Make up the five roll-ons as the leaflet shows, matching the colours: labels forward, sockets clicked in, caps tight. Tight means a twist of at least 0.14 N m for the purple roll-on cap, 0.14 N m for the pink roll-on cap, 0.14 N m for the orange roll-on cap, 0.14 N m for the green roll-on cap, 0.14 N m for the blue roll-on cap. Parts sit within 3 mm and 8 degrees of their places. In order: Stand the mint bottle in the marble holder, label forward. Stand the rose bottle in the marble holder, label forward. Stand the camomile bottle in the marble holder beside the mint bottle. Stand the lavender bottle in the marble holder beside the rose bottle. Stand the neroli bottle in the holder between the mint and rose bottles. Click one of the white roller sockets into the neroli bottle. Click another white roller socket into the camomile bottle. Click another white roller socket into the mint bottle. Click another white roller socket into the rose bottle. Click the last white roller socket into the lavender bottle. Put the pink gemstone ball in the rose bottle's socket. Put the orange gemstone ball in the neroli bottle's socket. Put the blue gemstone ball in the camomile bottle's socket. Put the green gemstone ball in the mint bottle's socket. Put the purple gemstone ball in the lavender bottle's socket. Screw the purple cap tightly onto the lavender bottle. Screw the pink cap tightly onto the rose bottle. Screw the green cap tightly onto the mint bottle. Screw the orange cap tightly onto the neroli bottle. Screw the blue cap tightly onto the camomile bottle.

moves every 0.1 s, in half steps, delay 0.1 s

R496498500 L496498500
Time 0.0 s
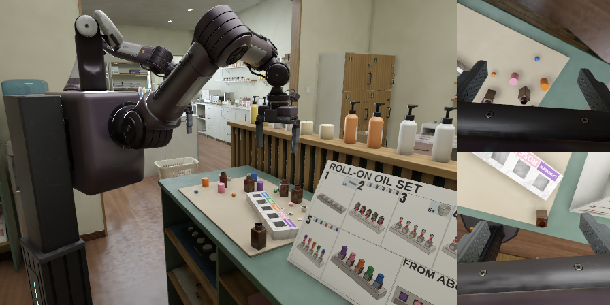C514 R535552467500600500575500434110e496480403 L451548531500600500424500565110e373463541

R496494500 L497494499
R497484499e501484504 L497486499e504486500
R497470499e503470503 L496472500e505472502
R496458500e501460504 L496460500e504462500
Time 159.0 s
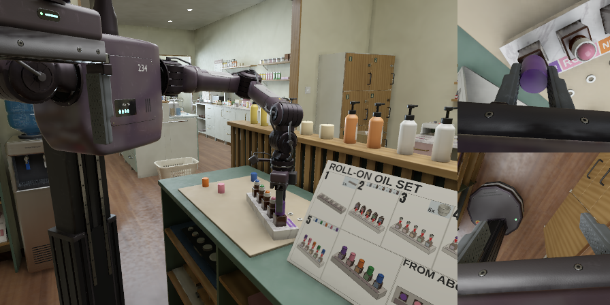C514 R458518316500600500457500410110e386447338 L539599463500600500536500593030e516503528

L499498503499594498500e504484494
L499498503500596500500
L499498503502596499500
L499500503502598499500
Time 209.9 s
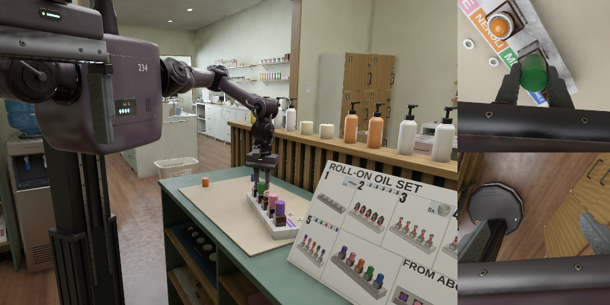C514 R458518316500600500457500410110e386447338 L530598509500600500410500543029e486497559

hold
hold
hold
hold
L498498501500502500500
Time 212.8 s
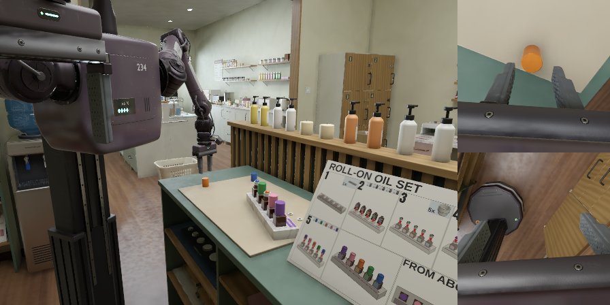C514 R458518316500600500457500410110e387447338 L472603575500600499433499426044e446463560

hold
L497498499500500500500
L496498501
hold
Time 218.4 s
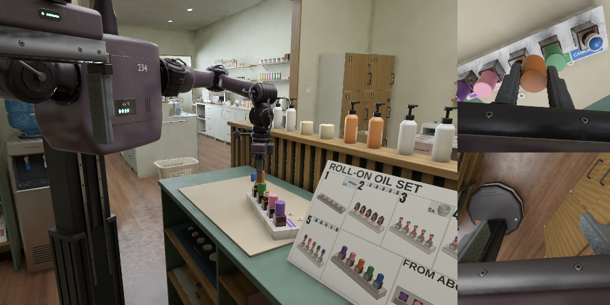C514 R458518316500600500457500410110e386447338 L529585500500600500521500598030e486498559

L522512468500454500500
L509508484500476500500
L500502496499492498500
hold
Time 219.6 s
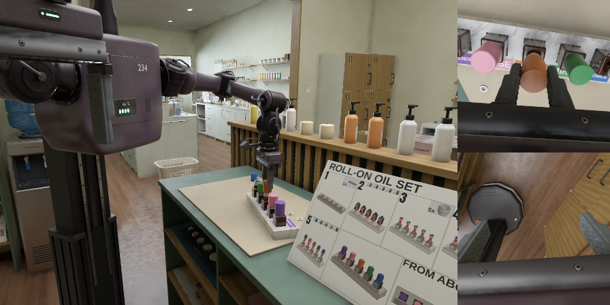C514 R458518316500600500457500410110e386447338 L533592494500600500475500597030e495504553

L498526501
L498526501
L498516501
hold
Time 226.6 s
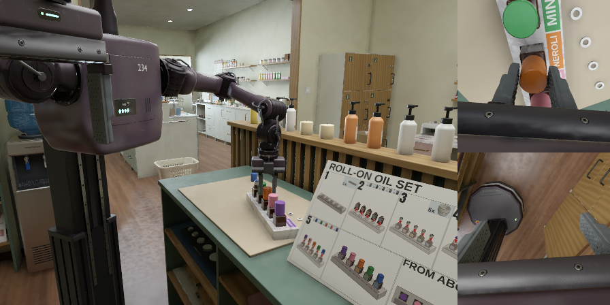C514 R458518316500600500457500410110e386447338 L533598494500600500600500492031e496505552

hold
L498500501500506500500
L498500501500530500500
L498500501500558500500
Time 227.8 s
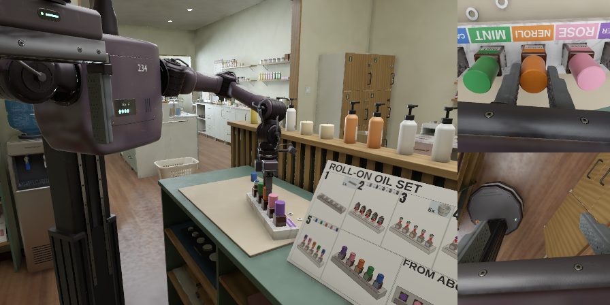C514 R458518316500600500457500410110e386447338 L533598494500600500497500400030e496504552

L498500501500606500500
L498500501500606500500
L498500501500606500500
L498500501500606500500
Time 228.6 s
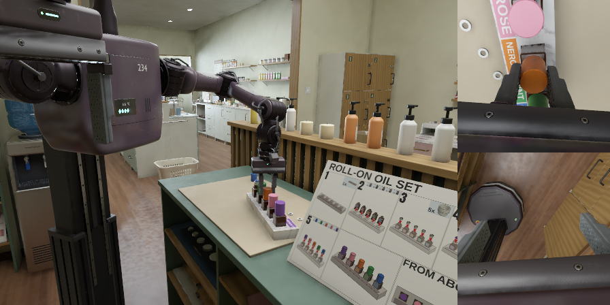C514 R458518316500600500457500410110e386447338 L533598494500600500400500500030e496504552

L498500501500586500500
L499500503500564500500
L498500501500534500500
L498500501500510500500
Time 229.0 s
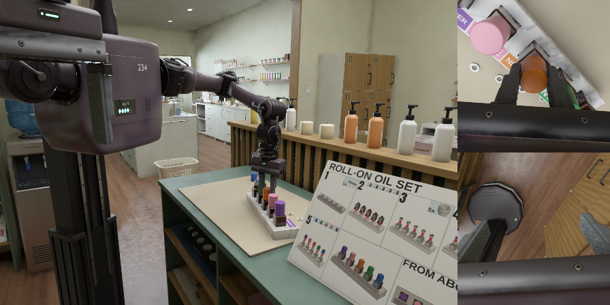C514 R458518316500600500457500410110e386447338 L533598494500600500421500561030e496504552

hold
hold
L498500501500500500514
L498500501500500500509
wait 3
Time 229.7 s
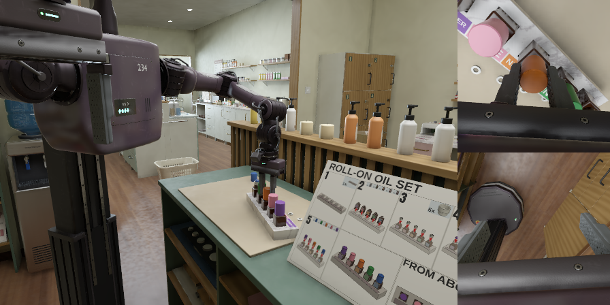C514 R458518316500600500457500410110e386447338 L533598494500600500424500564030e496504552

hold
L498498501500484500500
L498498501500456500500
L498498501499430498500
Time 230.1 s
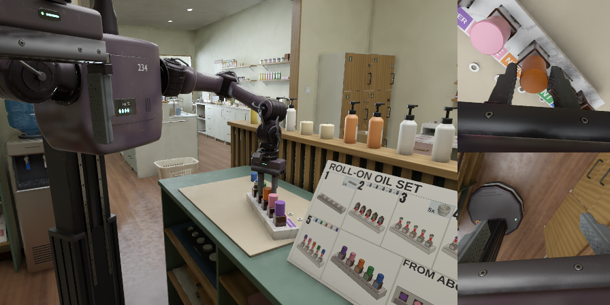C514 R458518316500600500457500410110e386447338 L533598494500600500417500556039e496504552

L498498501499408498500
L498498501500398500500
L498500501500394500500
L498498501500394500500e506494498
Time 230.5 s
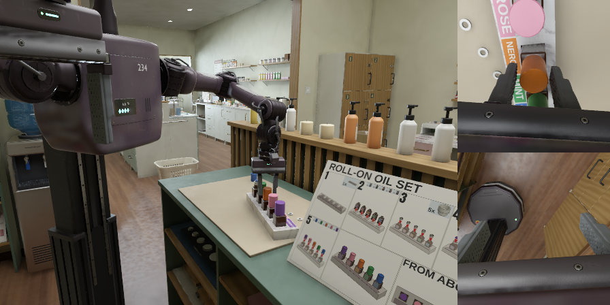C514 R458518316500600500457500410110e386447338 L533598494500600500401500489039e496504552

L498498501500394500500
L500498500500394500500
L496500501500394500500
L496498501500394500500
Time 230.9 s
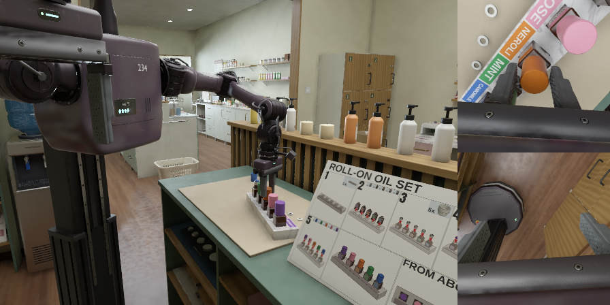C514 R458518316500600500457500410110e386447338 L533598494500600500440500420039e496503552

L498498501500394500500
L498500501500394500500
L500498500502394499500
L498498501502394499500
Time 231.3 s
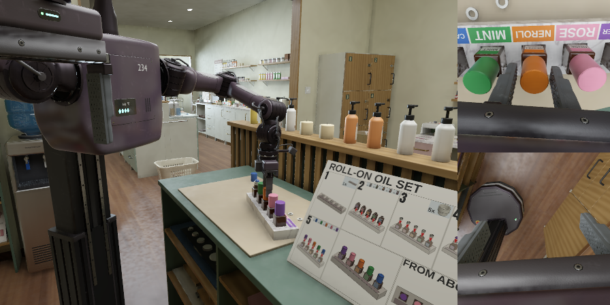C514 R458518316500600500457500410110e386447338 L533598494500600500507500400039e496504552

L497500499499394498500
L498500501500394500500
L498498501500394500500
L498498501500406500500
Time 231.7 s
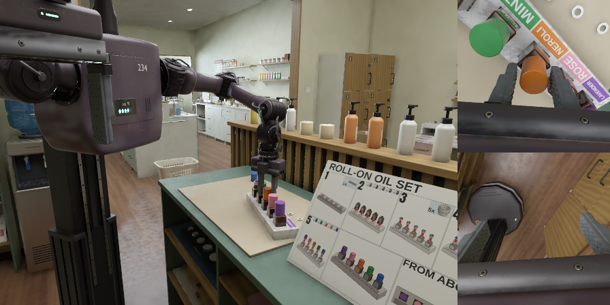C514 R458518316500600500457500410110e386447338 L533598494500600500584500446039e496504552

L496500501500426500500
L498498501500452500483
L498498501500478500500
hold
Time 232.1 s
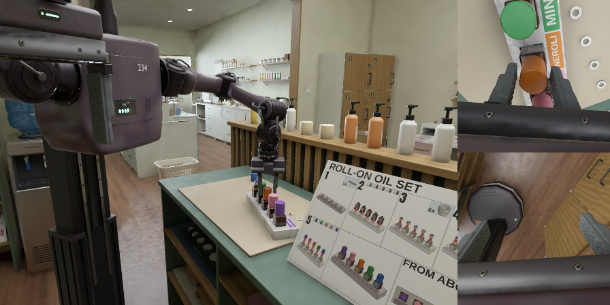C514 R458518316500600500457500410110e386447338 L533598494500600500599500490039e496505552

hold
hold
hold
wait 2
L498498501500516500500
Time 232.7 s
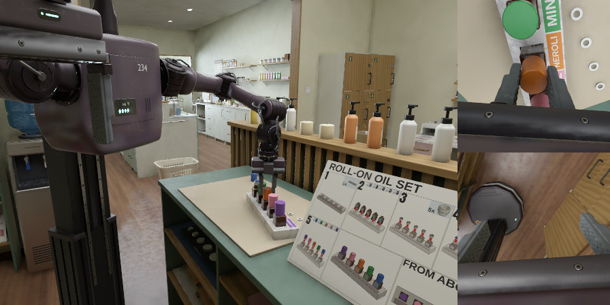C514 R458518316500600500457500410110e386447338 L533598494500600500600500492030e496505552

L498500501500542500500
L498500501500568500500
L498500501500588500500e506494498
L498500501500598500500
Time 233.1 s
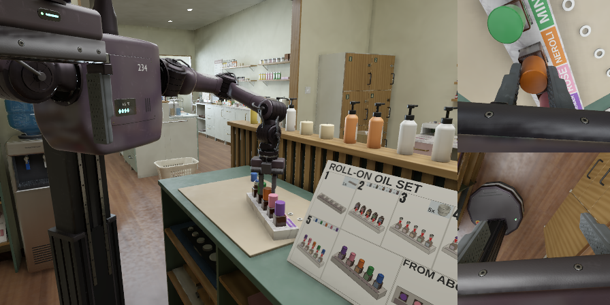C514 R458518316500600500457500410110e386447338 L533598494500600500593500463030e496505552

L498500501500600500500
L498500501500602500500
L498500501500602500500
L498498501500602500500
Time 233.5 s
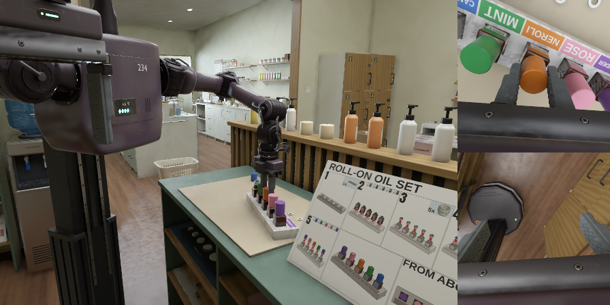C514 R458518316500600500457500410110e386447338 L533599494500600500541500409030e496504552

L496498501500600500500
L496500501500600500500
L498500501500602500500
L498498501500602500500
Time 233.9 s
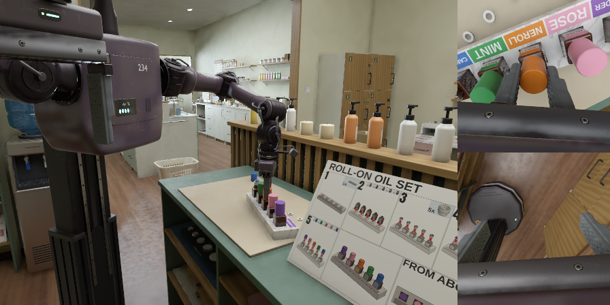C514 R458518316500600500457500410110e386447338 L533599494500600500465500406030e496504552

L499498503500602500500
L499498503500600500500
L499498503500600500500
L498500501502594499500e507494497
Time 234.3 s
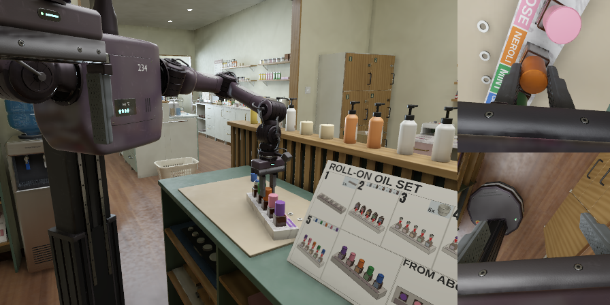C514 R458518316500600500457500410110e386447338 L533599494500600499409500458030e496504552

L498500501502582499500
L499500503500566500500
L499498503500548500500
L499498503500528500500
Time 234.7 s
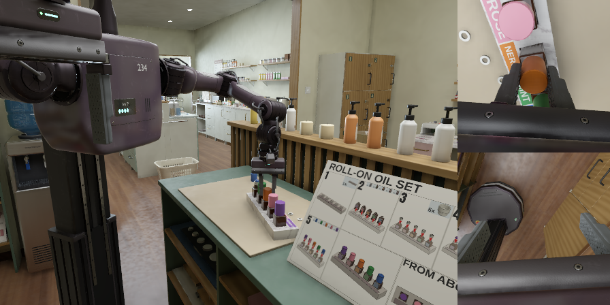C514 R458518316500600500457500410110e386447338 L533599494500600500402500519030e496503552

L498498501500512500500
hold
hold
L497498499500500500490
L497498499500504500500
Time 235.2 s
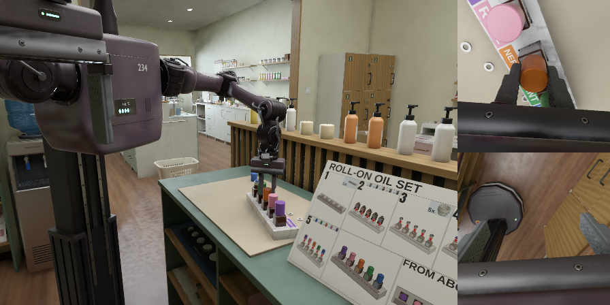C514 R458518316500600500457500410110e386447338 L533599494500600500405500531030e496503552

L497500499500516500500
L497500499500526500500
L498500501500520500500
hold
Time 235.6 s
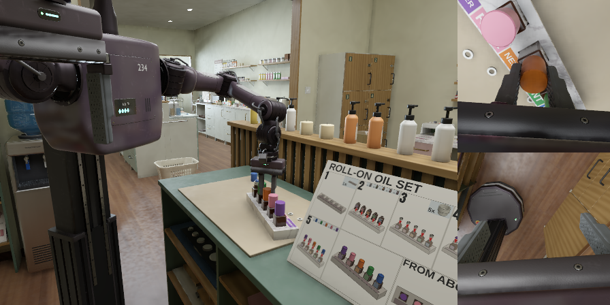C514 R458518316500600500457500410110e386447338 L533599494500600500409500541030e497503552

hold
hold
hold
L498498501500504500516
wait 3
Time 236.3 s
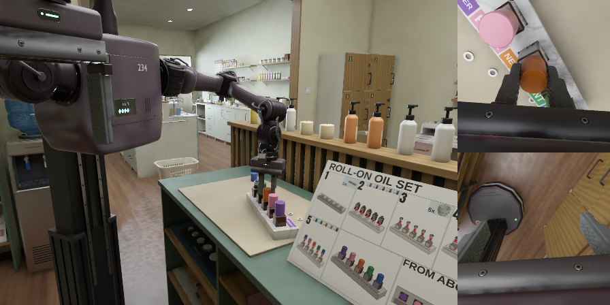C514 R458518316500600500457500410110e386447338 L533599494500600500410500543029e497503552

hold
hold
hold
hold
hold
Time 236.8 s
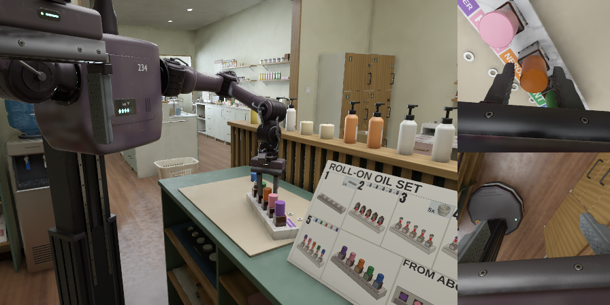C514 R458518316500600500457500410110e386447338 L533599494500600500410500544045e497503552

L498500501
L497486503500498500500
L498458505500496500500
L498436518499484498500
L496426540500466500500
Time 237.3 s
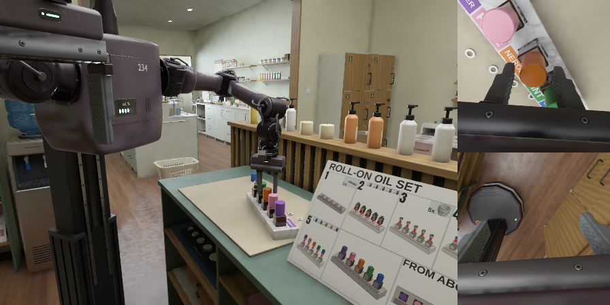C514 R458518316500600500457500410110e386447338 L533595494500600500410500543045e495502553

L493440565500446500500
L493476587500426500500
L495504597500416500500
L497516600500414500500
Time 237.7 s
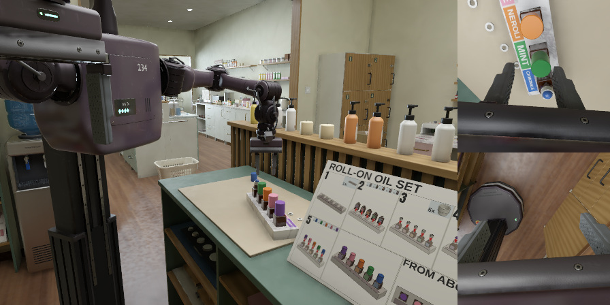C514 R458518316500600500457500410110e386447338 L533583505500600500401500512045e484497560

L496518598500414500500e450488520
L494518599500414500500e453494517
L494518599500414500500
L494518599500414500500
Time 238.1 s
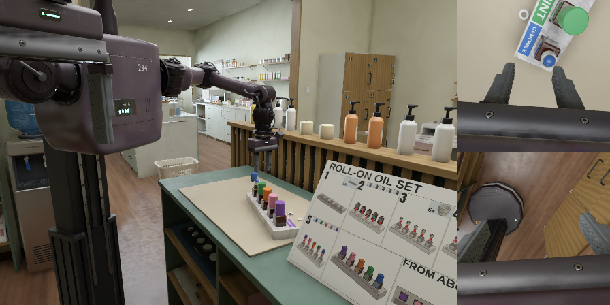C514 R458518316500600500457500410110e386447338 L532587530500600500419500441045e472494565

L493518597502414499500
L493518597502414499500
L496518598500416500500
L494518599500416500500e493508503
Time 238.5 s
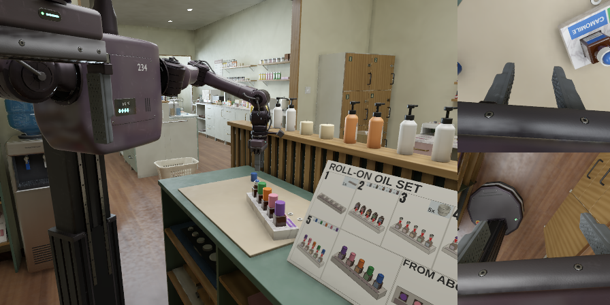C514 R458518316500600500457500410110e387447338 L531592552500600500474500403045e466492566

L493518597502414499500
L495518597501414497500
L493520597502416499500
L494520595502416499500
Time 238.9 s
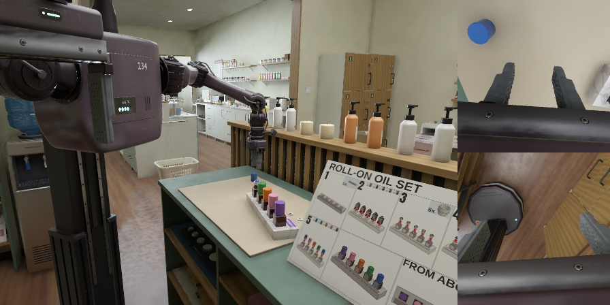C514 R458518316500600500457500410110e386446337 L531596571499600500532500405045e465493566

L495524579502428499500
L496528555500450500500e528518495
L497520531500472500500
L498506512502490499500
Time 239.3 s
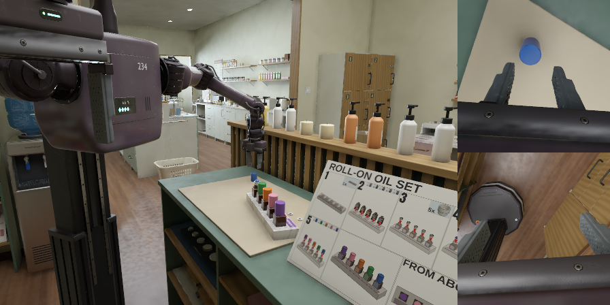C514 R458518316500600500457500410110e387447337 L530601591500600500579500438045e471496565

hold
hold
hold
hold
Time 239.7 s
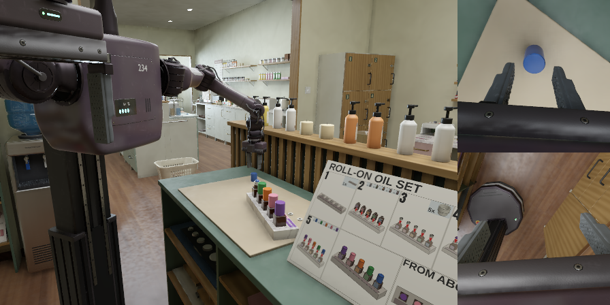C514 R458518316500600500457500410110e387447338 L530603593500600500583500445045e472496565

L497522499
L497542497
L497546497
L497542499
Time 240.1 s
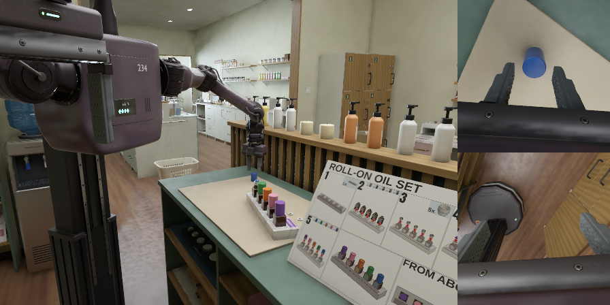C514 R458518316500600500457500410110e387447338 L530607593500600500583500445045e474497564

L497528499
L497510499
L497502499
hold
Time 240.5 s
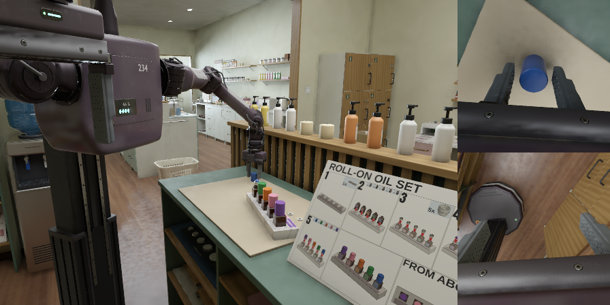C514 R458518316500600500457500410110e387447338 L530615593500600500583500445045e478499563

hold
L497496499500500500477
hold
hold
hold
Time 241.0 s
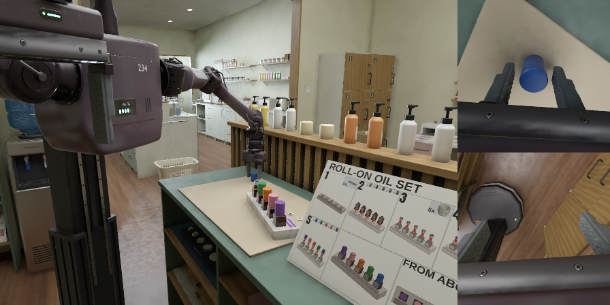C514 R458518316500600500457500410110e387447338 L530615593500600500583500445044e478499563

hold
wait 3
L498498501500500500490
L497494499
L496470495500498500500
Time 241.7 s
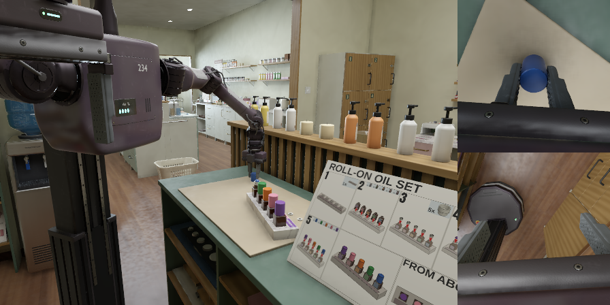C514 R458518316500600500457500410110e387447338 L530615593500600500583500445029e478499563

L497444488499488498500
L494436464500460500500
L493440434500432500500e446500515
L494454420500416500500
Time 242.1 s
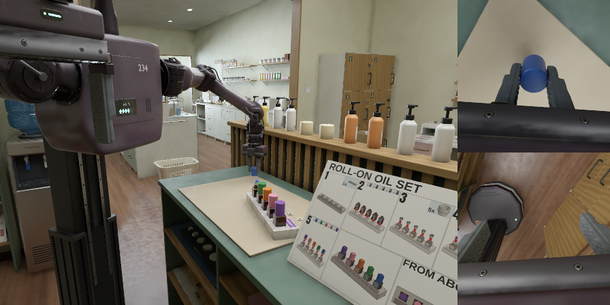C514 R458518316500600500457500410110e387447338 L530606589500600500590500457029e471496565

L495468416498412501500
L495474416498412501500
L497476417500410500500
L496474418500410500500
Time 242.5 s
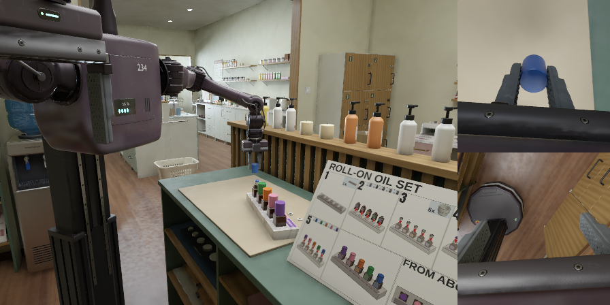C514 R458518316500600500457500410110e387447338 L529597571500600500598500522029e462497567

L494474419498410501500
L493474417498410501500e509494501
Re503498501 L495474416498410501500e518482497
L495474416500410500500e522478496
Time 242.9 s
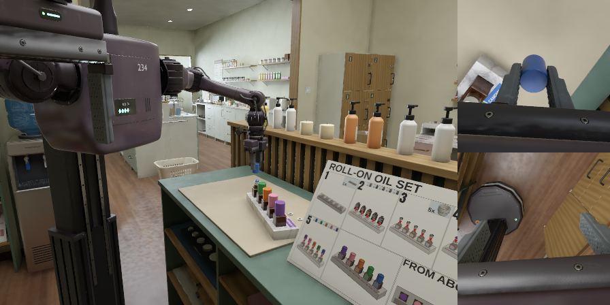C514 R458518316500600500457500410110e387447338 L528592553500600500561500579029e461498567

L495476416500410500500e524486495
L496476418498410501500e531490492
L493482421498414501500e532500494
L494494436500430500500e530504495
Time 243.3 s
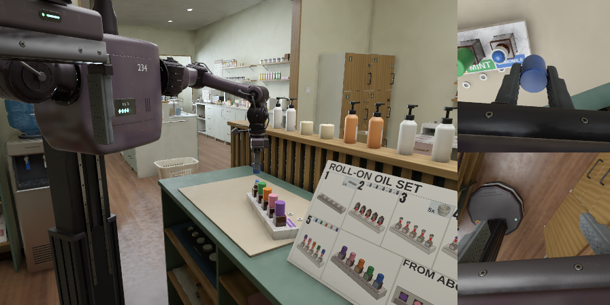C514 R458518316500600500457500410110e387447338 L528587537500600501505499600029e466494566

L498506456500450500500
L496508478498474501500
L498502494
hold
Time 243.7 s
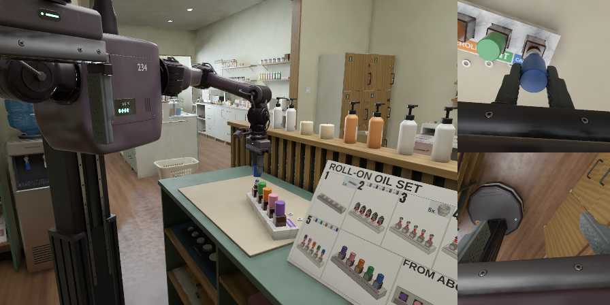C514 R458518316500600500457500410110e386446338 L527587524500600500459499591029e471495565

hold
L498508501499482498500
L498516501500468500500
L498520501500474500500
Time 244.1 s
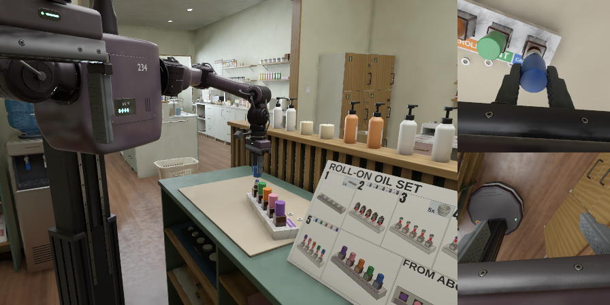C514 R458518316500600500457500410110e386446338 L527588524500600500454500589029e471495565

L498520501500486500500
L498522501
L498526501
L497526499
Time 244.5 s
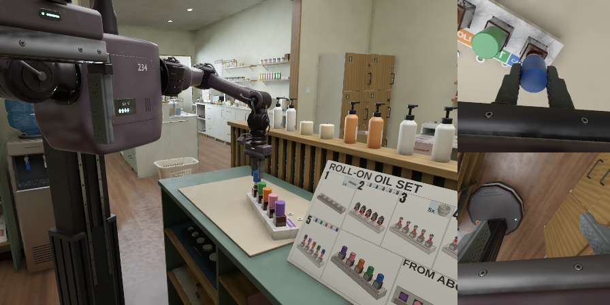C514 R458518316500600500457500410110e387446338 L527593524499600500442500582029e473495565

L497524499
L498514501
hold
hold
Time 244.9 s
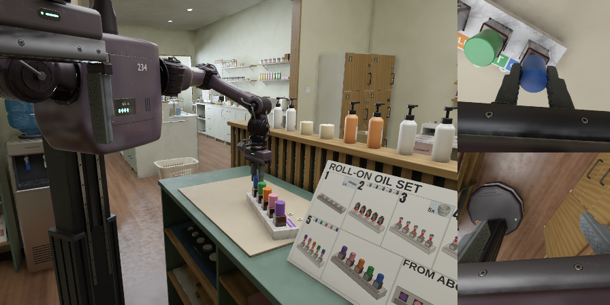C514 R458518316500600500457500410110e386446338 L527597524500600500443500582029e474495564

L498506501500500500500
hold
L498506501500504500500
L498506501500528500500
L498506501500558500500
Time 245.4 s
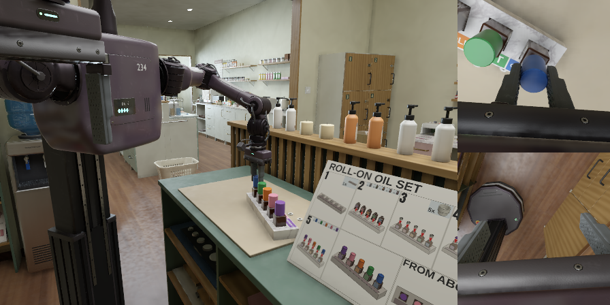C514 R458518316500600500457500410110e387446338 L527597524500600500443500582029e474495564

L498506501500582500500
L498506501500598500500
L498504501500606500500
L498504501500606500500
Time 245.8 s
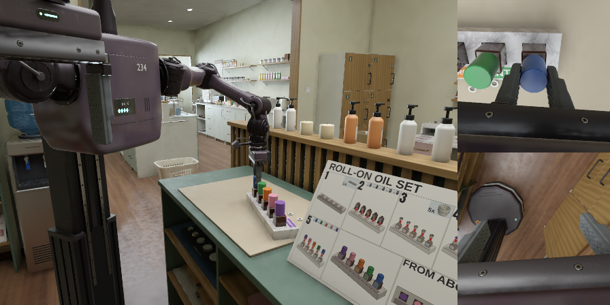C514 R458518316500600500457500410110e387446338 L527597524500600500498500600029e475495564

L498504501500606500500e504506500
L498504501500606500500
L498504501499606498500
L498504501499604498500
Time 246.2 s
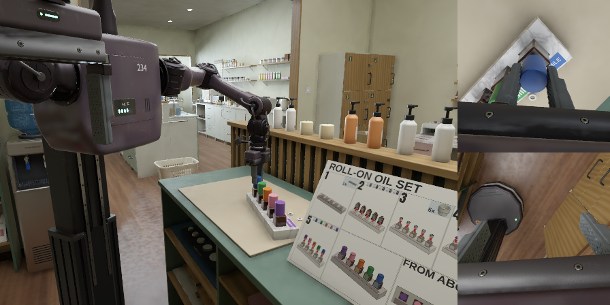C514 R458518316500600500457500410110e387447338 L527597524500600500563500578029e475495564

L498504501500604500500
L498504501500606500500
L498504501499606498500
L498504501499606498500e499504503
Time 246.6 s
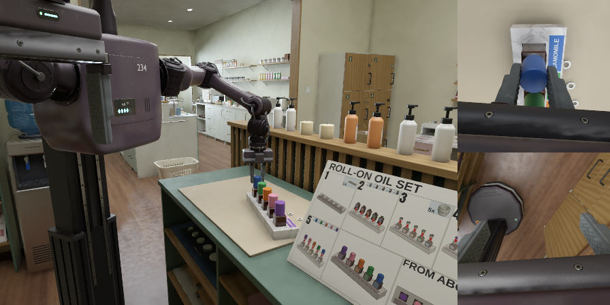C514 R458518316500600500457500410110e387447338 L527597524500600500600500499029e475494564

L498502501500606500500
L498502501500606500500
L498502501499606498500
L498502501499606498500
